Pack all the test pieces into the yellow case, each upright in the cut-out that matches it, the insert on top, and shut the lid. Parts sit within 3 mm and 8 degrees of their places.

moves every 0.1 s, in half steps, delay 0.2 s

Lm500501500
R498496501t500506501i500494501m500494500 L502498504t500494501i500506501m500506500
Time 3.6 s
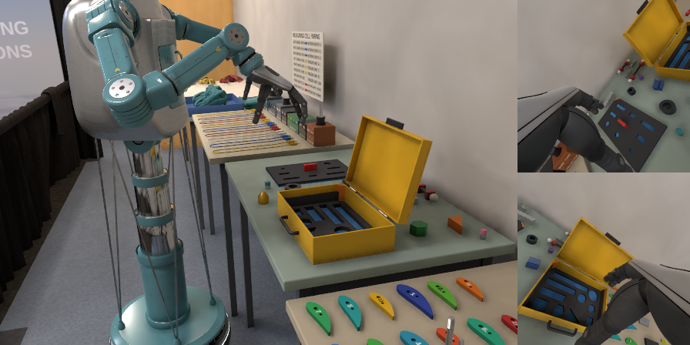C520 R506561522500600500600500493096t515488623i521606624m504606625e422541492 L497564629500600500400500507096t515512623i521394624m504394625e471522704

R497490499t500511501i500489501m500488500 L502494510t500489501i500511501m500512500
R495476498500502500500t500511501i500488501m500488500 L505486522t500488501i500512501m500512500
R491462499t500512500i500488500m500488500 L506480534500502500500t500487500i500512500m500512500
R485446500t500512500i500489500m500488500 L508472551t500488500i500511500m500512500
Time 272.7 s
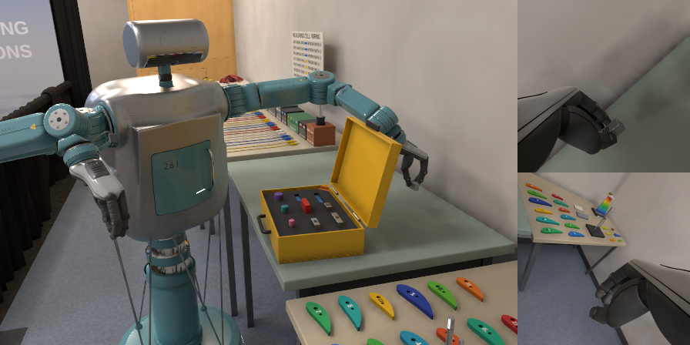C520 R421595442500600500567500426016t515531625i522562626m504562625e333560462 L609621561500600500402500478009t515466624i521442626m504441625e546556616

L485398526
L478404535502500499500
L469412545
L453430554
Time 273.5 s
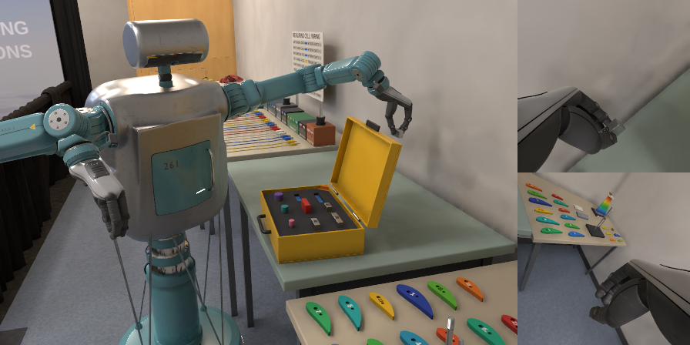C520 R421595442500600500567500426016t515531625i522562626m504562625e333560462 L597584575501600501402502478009t515466624i521442626m504441625e539552634

L394490505504500500500
L394494490
L395496476503500501500e501480491
L406500467e504458483
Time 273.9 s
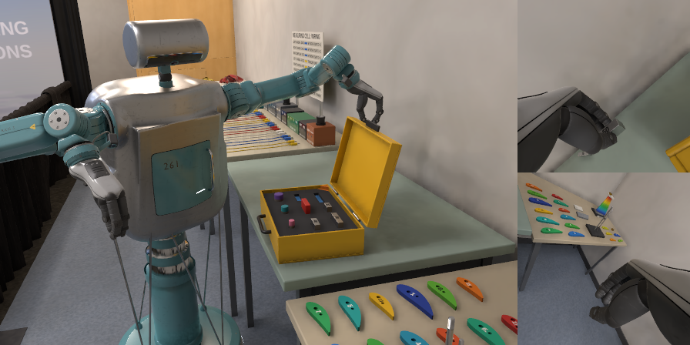C520 R421595442500600500567500426016t515531625i522562626m504562625e333560462 L579580580502600502402503478009t515466624i521442626m504441625e535556642

L418500464502500499500e506444474
L422500458e509436459
L417502445503502501500e512424439
L416504433e511414417
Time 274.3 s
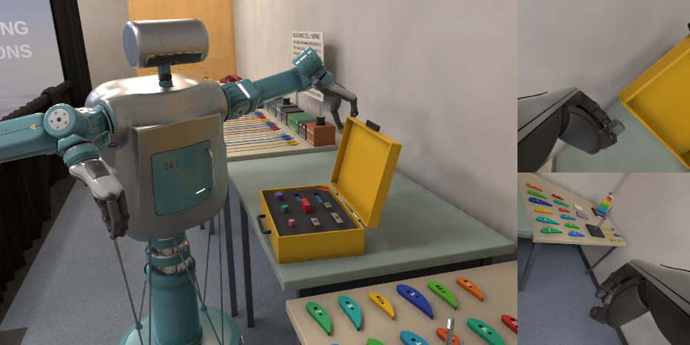C520 R421595442500600500567500426016t515531625i522562626m504562625e333560462 L556579575504600503402505479009t515466624i521442626m504441625e536549639

L421506422502502499500e508414397
L430508414t501485495i499512495e500418385
L439510408500502500500e489426379
L450514404500504500500e484444377
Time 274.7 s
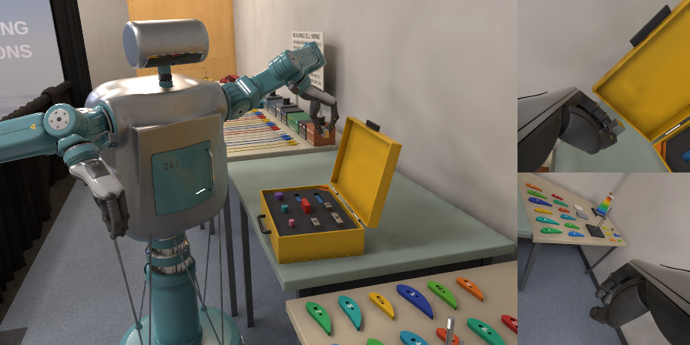C520 R421594442500600500567500426016t515531625i522562626m504562625e333560462 L539580562505600505402506480009t515466624i521442626m504441625e538532623

L463520399500504500500e482466378
L481524395500504500500e483486386
L498528395499504498500e485502396
L511532396499504498500e487514406
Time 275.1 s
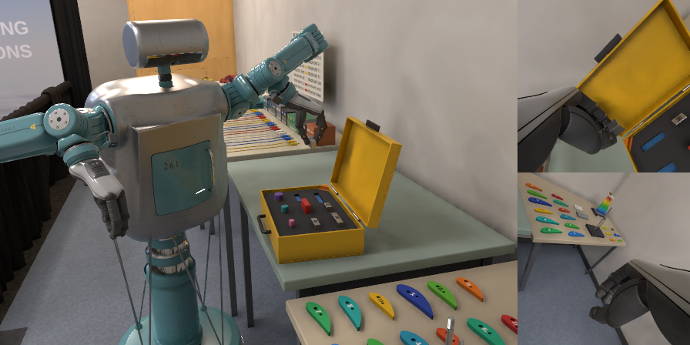C520 R421595442500600500567500426016t515531625i522562626m504562625e333560462 L529583542507600506402508482009t515466624i520443625m504441625e535520597

L524534399499504498500e488520418
L531536403499504498500
L539536406498504496500
L539534410498504496500
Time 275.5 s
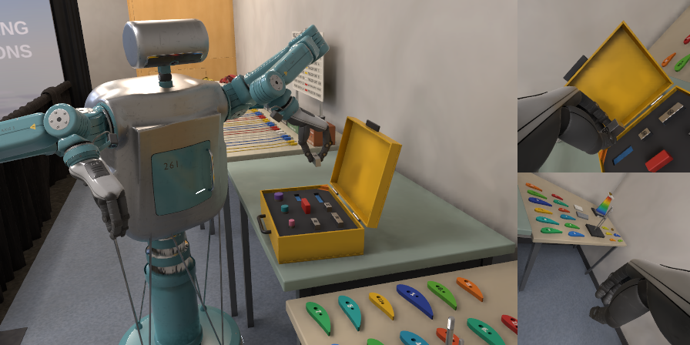C520 R421595441500600500567500426016t515531625i522562626m504562625e333560462 L531589521508599506402509485009t515466624i520443625m504441625e532521576

L536528418498502494500
L528522430498502494500
L515514442500502494500
L506506456500500494500
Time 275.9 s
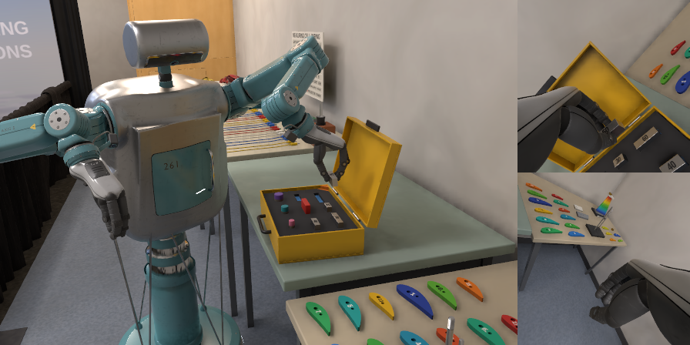C520 R421595441500600500567500426016t515531625i522562626m504562625e333560462 L538595502511599507402511487009t515466624i520443625m504441625e529529562

L498502473
L494498485498498496500
hold
hold
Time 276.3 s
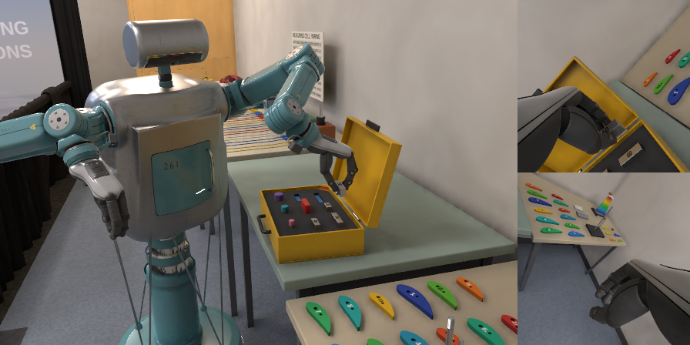C520 R421595441500600500567500426016t515531625i522562626m504562625e333560462 L540597492514599507402515487009t515466624i520443625m504441625e525533554

hold
B498501500
B490503500
B479506500
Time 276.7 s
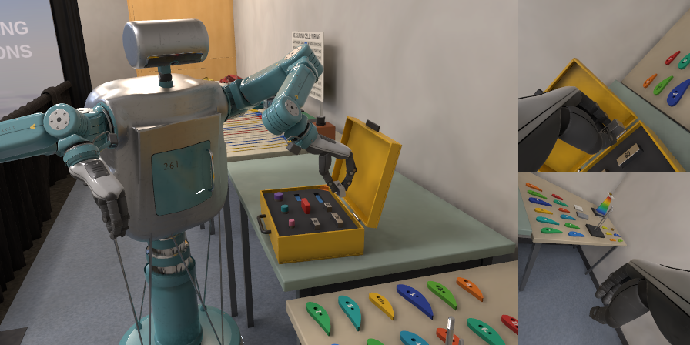C520 R421595442500600500567500426016t515531625i522562626m504562625e333560462 L540597492515599506402516486009t515466624i520443625m504441625e524533553

B468509499
B459512499
B451515499
B445517499
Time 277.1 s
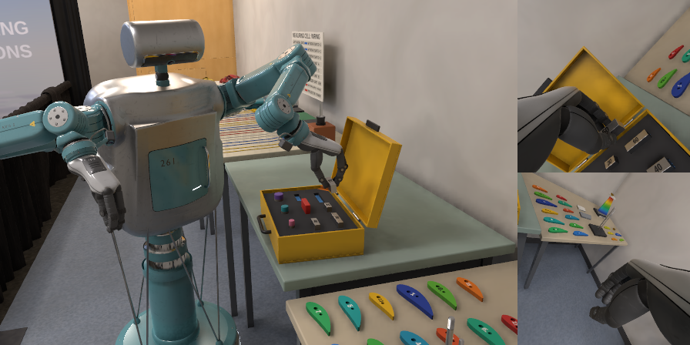C520 R416595451500600500567500426016t515531625i522562626m504562625e329560470 L535597501515599506402516486009t515466624i520443625m504441625e520533561

B441518498
B440518498
B441517498
B444516499
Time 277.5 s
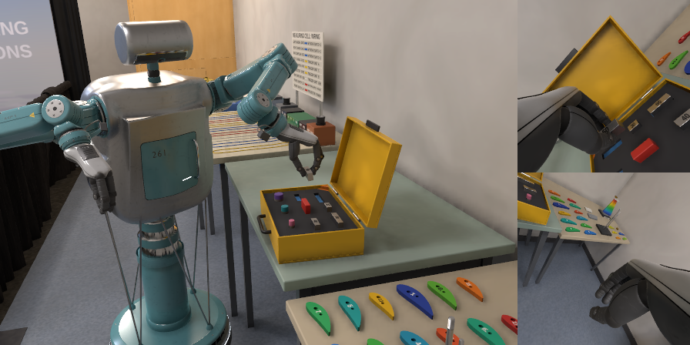C520 R404594475500600500567500425016t515531625i522562626m504562625e317560493 L523597525515599506402516487009t515466624i520443625m504441625e509533583

B449515499
B457513499
B466511499
B476508499
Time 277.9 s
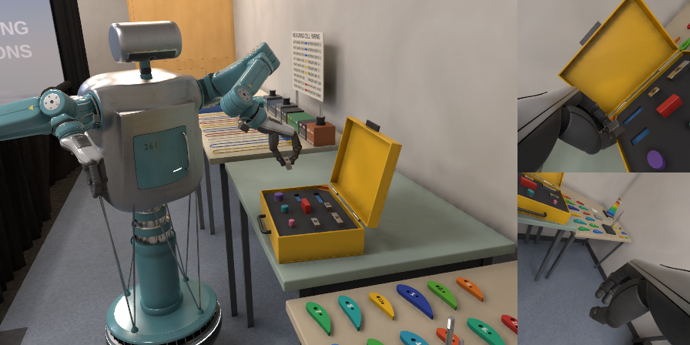C520 R392594498500600500566500425016t515531625i522562626m504562625e305560517 L511597547515599506402516487009t515466624i520443625m504441625e498533607

B487504499
hold
hold
hold
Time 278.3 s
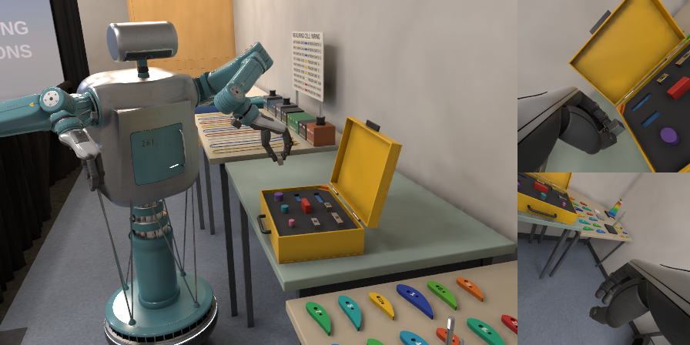C520 R388594507500600500566500425016t515531625i522562626m504562625e300560529 L507597556515599506402516488009t515466624i520443625m504441625e493533617

hold
hold
hold
L503504497
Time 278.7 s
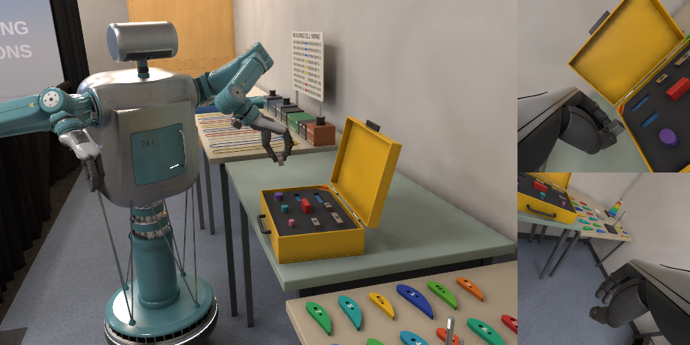C520 R388594507500600500566500425016t515531625i522562626m504562625e300560528 L507597555515599506402516487009t515466624i520443625m504441625e493533617

L507508495500502500500
L514516488
L522524480
L528536473
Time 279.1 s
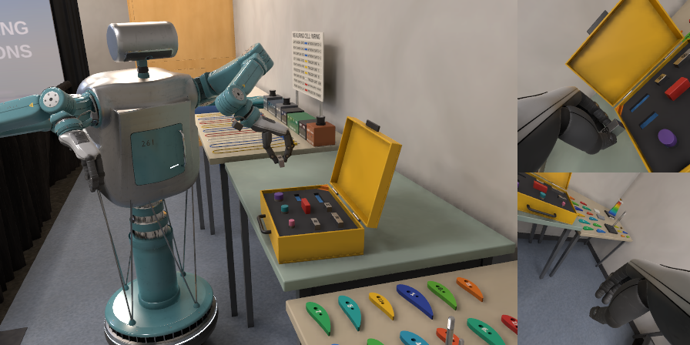C520 R388594507500600500566500425016t515531625i522562626m504562625e300560529 L508598555515599506402516488009t515466624i520443625m504441625e493533617

L533544469
L533546465e498556473
L530542464
L523540471500500500500
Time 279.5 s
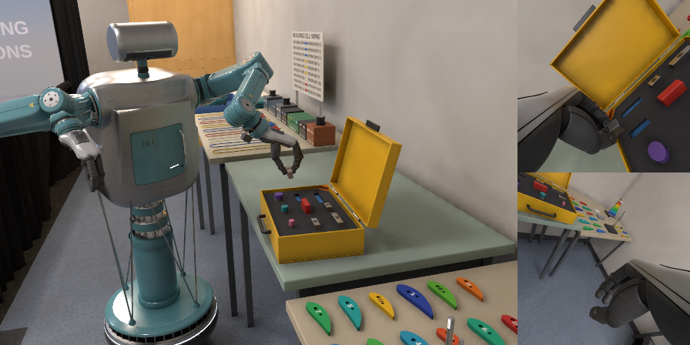C520 R388595507500600500566500425016t515531625i522562626m504562625e300560529 L515606549515599506402516488009t515466624i520443625m504441625e492540613

L514534481
L507526491
L505518496
hold
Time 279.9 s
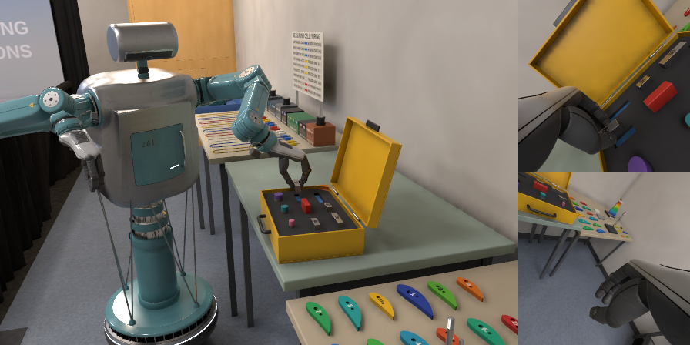C520 R388594507500600500566500425016t515531625i522562626m504562625e300560528 L519614543515599507402515488009t515466624i520443625m504441625e490550608

hold
hold
L500500500500498500500
hold
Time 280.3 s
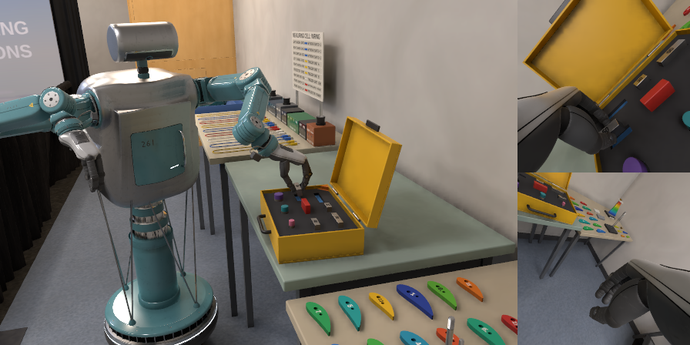C520 R388594507500600500566500425016t515531625i522562626m504562625e300560529 L519616543515599506402516488009t515466624i520443625m504441625e490552607

hold
L499506498500498496500
L498514496500496494500
L498516496500496496500e493520494
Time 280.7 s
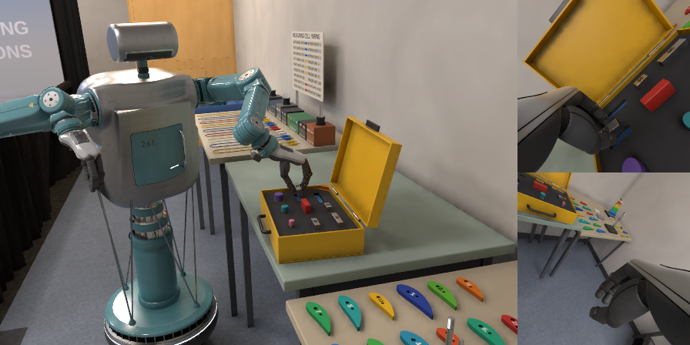C520 R388595507500600500566500425016t515531625i522562626m504562625e300560529 L519616543515599506402516487009t515466624i520443625m504441625e490552607

L499512498e499522498
L500506496
L501504493497500499500
L501502493495500498500
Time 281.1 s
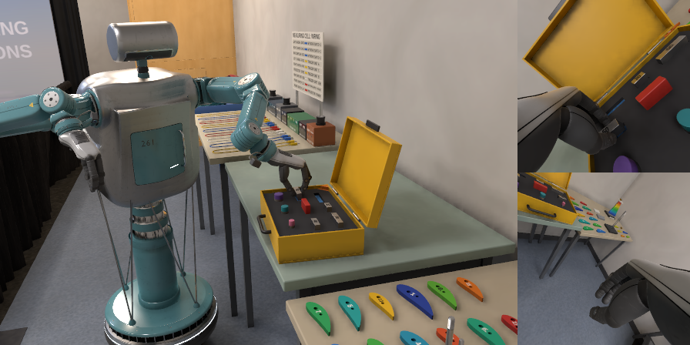C520 R388594507500600500566500425016t515531625i522562626m504562625e300560529 L519619542518598507403518485009t515466624i520443625m504441625e489555606

L500502500491500499500
L494502502
L493502503
L496500502499502509500
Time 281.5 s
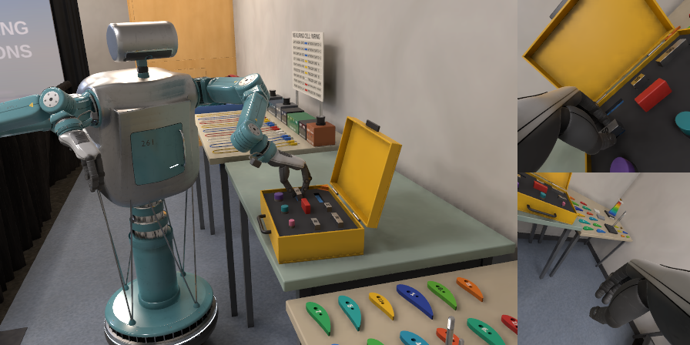C520 R388594507500600500566500425016t515531625i522562626m504562625e300560529 L519619542518598504403519484009t514466624i520443625m504441625e489556606

L503500501498502516500
L504502500496500521500
L505504502496500521500
L505504502499500513500
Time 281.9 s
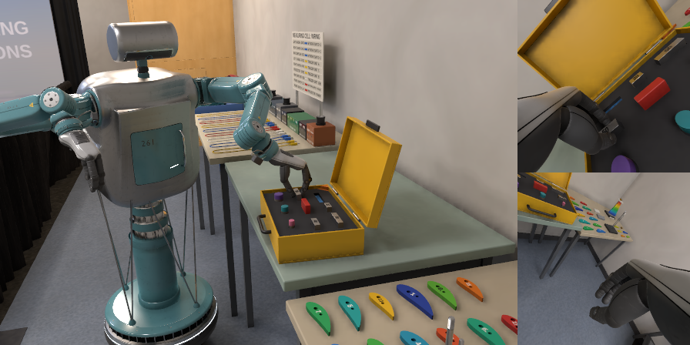C520 R388595507500600500566500425016t515531625i522562626m504562625e300560529 L519620542511599501402511485009t514466624i520443625m504441625e491556608

hold
L502500499
hold
hold
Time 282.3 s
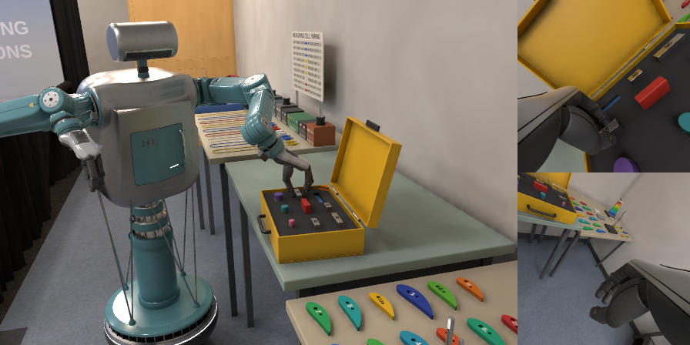C520 R388595507500600500566500425016t515531625i522562626m504562625e300560529 L519620542503600500401503485009t514466624i520443625m504441625e493556609

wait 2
L501502502t501492498i500506498m500503499
Lt499500500i500501500m500501500
Lt500501500i500499500m500499500
L500502500t500502500i500498500m500498500
Lt500502500m500497500
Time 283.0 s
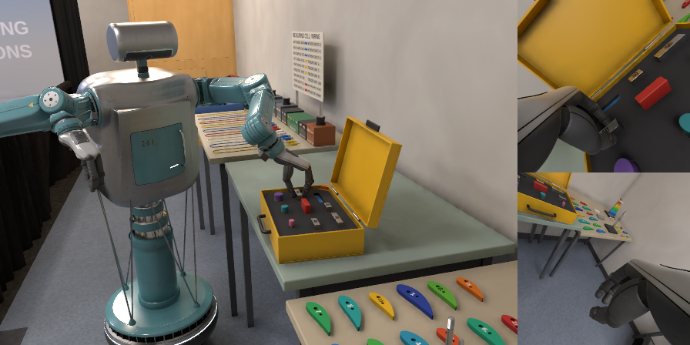C520 R388594507500600500566500425016t515531625i522562626m504562625e300560529 L520620542503600500401503485010t514467624i520442626m504441625e493556610

L500500500t500503500i500498500m500497500
L500494500t500510500i500491500m500492500
L499486503t500512500i500490500m500492500
L502476514500502500500t500507500i501492500
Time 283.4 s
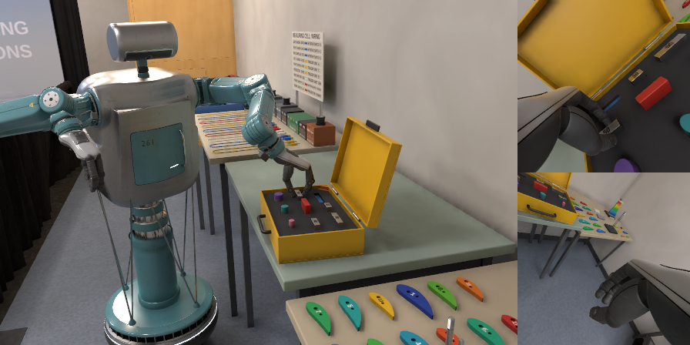C520 R388595507500600500566500425016t515531625i522562626m504562625e300560529 L520620542503600500401503484014t515468624i520440626m504438625e493556610

L505472528501504502500t501502500i501497500
L516478550501506502500t501499500
L527488567501508502500e549470566
L543496578503510501500t500499500e551478576
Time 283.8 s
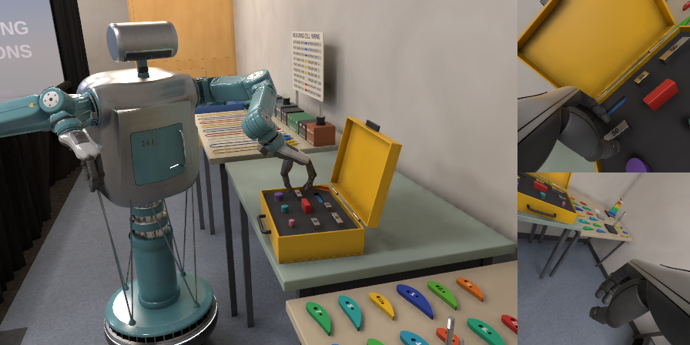C520 R388595507500600500566500425016t515531625i522562626m504562625e300560529 L520616545503600501401503486033t515478624i521430626m504430625e496553613

L557500580503512501500e548484586
L566504581501512502500e544490592
L570506581501510502500e538500588
L574506580501510502500e531502587
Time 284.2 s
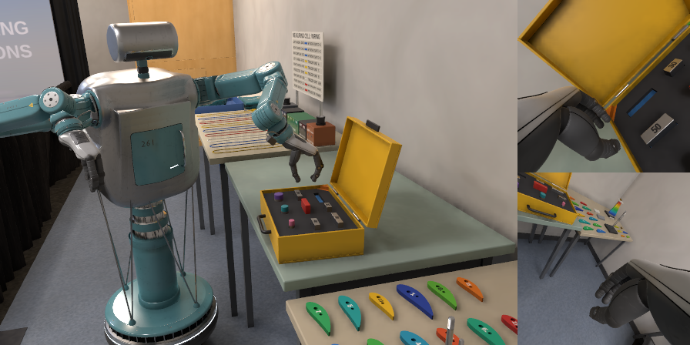C520 R388594507500600500566500425016t515531625i522562626m504562625e300560529 L529615560503600501400503493032t515477624i521430626m504430625e507548629

L573506578500510500500e525504587
L572506581500510500500e519504587
L570504581500508500500
L569506584500508500500
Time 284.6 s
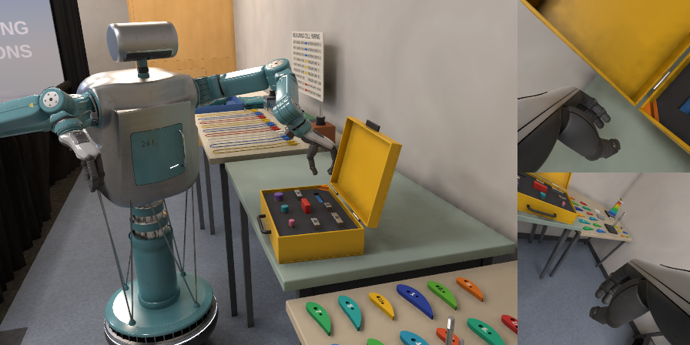C520 R388595507500600500566500425016t515531625i522562626m504562625e300560529 L544616577502600501400502501032t515477624i521430626m504430625e514548648

L567506585500508500500
L565504586498508501500e499510581
L564504586498508501500e496510573
L564504586500506500500e491512568
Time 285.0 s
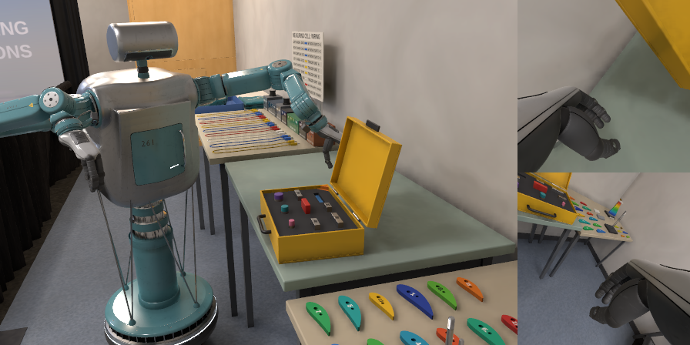C520 R388595507500600500566500425016t515531625i522562626m504562625e300560529 L557617593502600501400501507032t515477624i521430626m504430625e516551666

L564506588500506500500e492518560
L564506586500508500500e487512557
L562506587498508501500
L564504586498506501500
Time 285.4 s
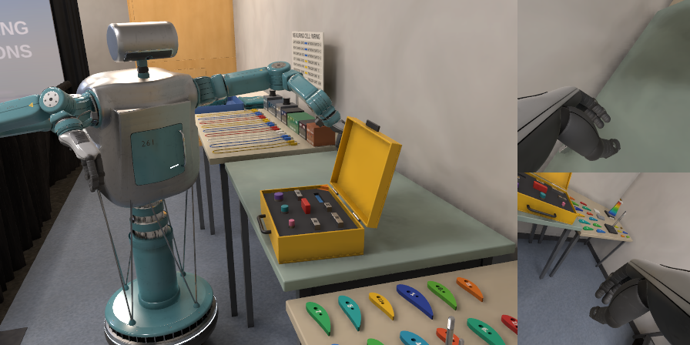C520 R388594507500600500566500425016t515531625i522562626m504562625e300560529 L572618613501600500401501513032t515477624i521430626m504430625e515553681

L563508589500506500500
L564508586500506500500
L562508583500504500500
L557512576500504500500
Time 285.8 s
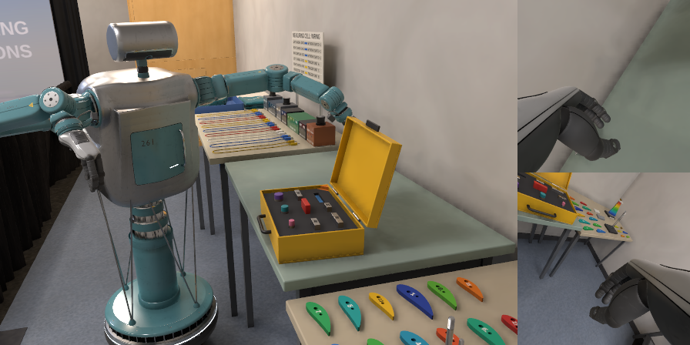C520 R388595507500600500566500425016t515531625i522562626m504562625e300560529 L585620632500600500402500518032t515477624i521430626m504430625e512557689

L550516564
L537524548501502497500
L524528531
L513526516
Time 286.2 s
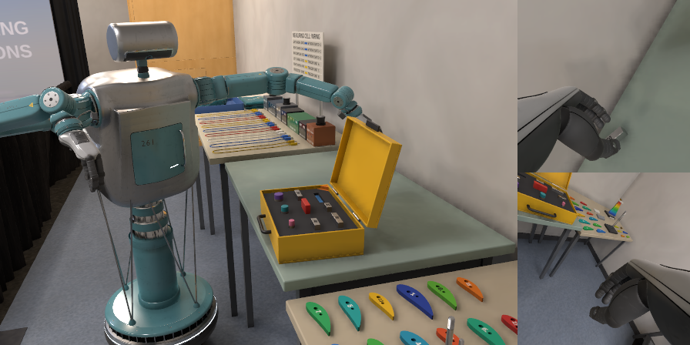C520 R388594507500600500566500425016t515531625i522562626m504562625e300560529 L598622648499600499402499521032t515477624i521430626m504430625e512560689

L507518506
L503510501
hold
hold
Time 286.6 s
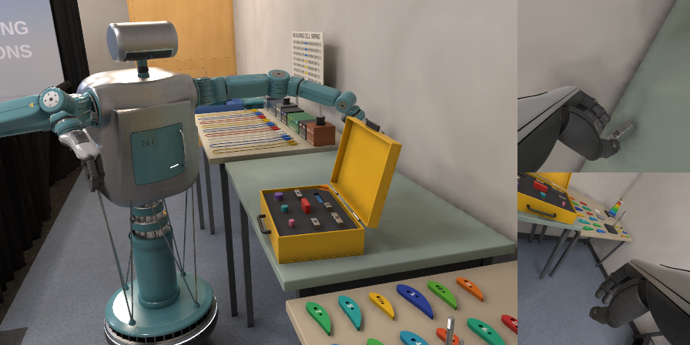C520 R388594507500600500566500425016t515531625i522562626m504562625e300560529 L601627652500600500402500522032t515477624i521430626m504430625e513562687

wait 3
L499500498
hold
L499500498
Le501492497
hold
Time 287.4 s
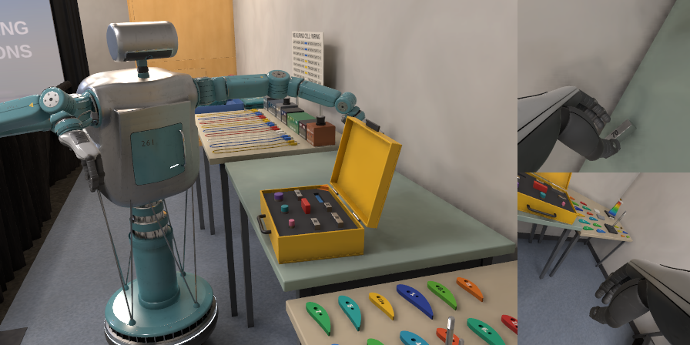C520 R388595507500600500566500425016t515531625i522562626m504562625e300560529 L601628652500600500402500522032t515477624i521430626m504430625e513562687

hold
L502510499t500495500i500506500m500505500
L502520499501502502500
L502526499i500506500m500505500
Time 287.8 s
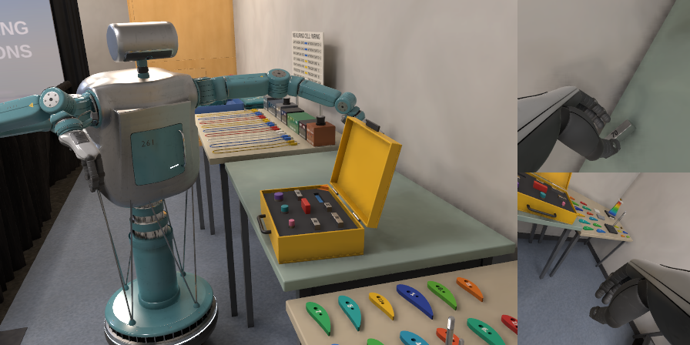C520 R388595507500600500566500425016t515531625i522562626m504562625e300560529 L601628652500600500402500522032t515477624i521430626m504430625e513561687

L503526501t500496500i500506500m500505500
L501522502t500496500i500506500m500505500
L500514500t500496500i500506500m500505500
Lt500496500i500505500m500505500
